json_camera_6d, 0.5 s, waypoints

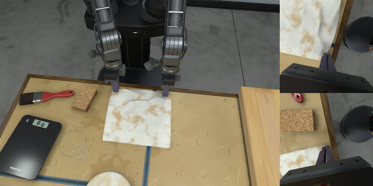R -102 -21 955, 0 60 80, 11 -80 60, 5. L 108 -1 941, 0 60 80, 12 -79 60, 2. Camera 1679, 0 -56 -83
{"right": {"position": [-0.102, -0.021, 0.955], "rotation": [-0.994, -0.093, 0.066, 0.114, -0.795, 0.596], "gripper": 0.005}, "left": {"position": [0.108, -0.001, 0.941], "rotation": [-0.993, -0.095, 0.069, 0.117, -0.794, 0.597], "gripper": 0.002}}

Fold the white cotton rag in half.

{"right": {"position": [-0.101, -0.032, 0.955], "rotation": [-0.994, -0.093, 0.065, 0.113, -0.801, 0.587], "gripper": 0.007}, "left": {"position": [0.109, -0.012, 0.940], "rotation": [-0.993, -0.097, 0.066, 0.117, -0.802, 0.585], "gripper": 0.000}}
